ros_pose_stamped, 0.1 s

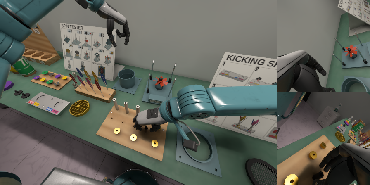R 353 15 43, 0 0 -100, 0 100 0, 30, tips 16 24 124, 21 69 125, 4 69 125. L 634 190 253, 0 0 -100, -59 81 0, 22, tips 15 -21 125, 15 -73 126, 7 -44 74. Base. Head 12 49. Camera 214 16 425, 64 13 -76, 21 -98 0
right_pose: {position: {x: 0.3531, y: 0.0149, z: 0.0427}, orientation: {x: 0.002, y: 1.000, z: -0.001, w: 0.001}}
right_gripper: {position: 0.0304}
right_thumb: {thumb_x: 0.0155, thumb_y: 0.0238, thumb_z: 0.1240}
right_index: {index_x: 0.0208, index_y: 0.0693, index_z: 0.1249}
right_middle: {middle_x: 0.0037, middle_y: 0.0691, middle_z: 0.1249}
left_pose: {position: {x: 0.6343, y: 0.1897, z: 0.2530}, orientation: {x: -0.312, y: 0.950, z: 0.002, w: 0.002}}
left_gripper: {position: 0.0222}
left_thumb: {thumb_x: 0.0153, thumb_y: -0.0210, thumb_z: 0.1247}
left_index: {index_x: 0.0150, index_y: -0.0727, index_z: 0.1255}
left_middle: {middle_x: 0.0065, middle_y: -0.0436, middle_z: 0.0742}
base: {forward: 0.0000, left: 0.0000, turn_left: 0.000}
head: {pan: 0.206, tilt: 0.858}

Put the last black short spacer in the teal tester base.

right_pose: {position: {x: 0.3534, y: 0.0146, z: 0.0387}, orientation: {x: 0.002, y: 1.000, z: -0.001, w: 0.001}}
right_gripper: {position: 0.0305}
right_thumb: {thumb_x: 0.0157, thumb_y: 0.0237, thumb_z: 0.1240}
right_index: {index_x: 0.0208, index_y: 0.0694, index_z: 0.1249}
left_thumb: {thumb_x: 0.0154, thumb_y: -0.0213, thumb_z: 0.1247}
left_index: {index_x: 0.0153, index_y: -0.0732, index_z: 0.1248}
left_middle: {middle_x: 0.0065, middle_y: -0.0438, middle_z: 0.0738}
base: {forward: 0.0000, left: -0.0001, turn_left: 0.000}
